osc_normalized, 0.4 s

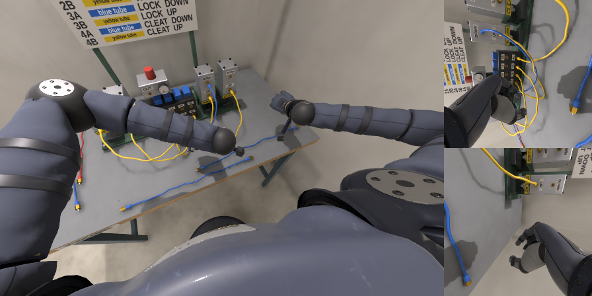R 508 -431 130, 36 -67 -65, 88 48 -1, 15, tips 15 26 124, 15 68 125, 6 43 74, -10 41 66, -21 39 59. L 448 2 123, 15 65 -75, -97 25 2, 15, tips 15 -26 125, 15 -68 125, 7 -44 74, -10 -40 66, -21 -39 60. Base. Camera 115 -21 598, 50 -16 -85, -30 -95 0

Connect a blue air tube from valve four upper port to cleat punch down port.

[-0.132, -0.329, -0.199, 0.007, -0.013, -0.339, 0.69, 0.000, 0.000, 0.000, 0.000, 0.000, 0.000, 0.000, 0.000, 0.000, 0.000, 0.000, 0.000, 0.000, 0.000, 0.000, -0.180, -0.082, -0.161, 0.034, -0.030, 0.323, 0.68, 0.000, 0.000, 0.000, 0.000, 0.000, 0.000, 0.000, 0.000, 0.000, 0.000, 0.000, 0.000, 0.000, 0.000, 0.000, 0.000, 0.000, 0.000]
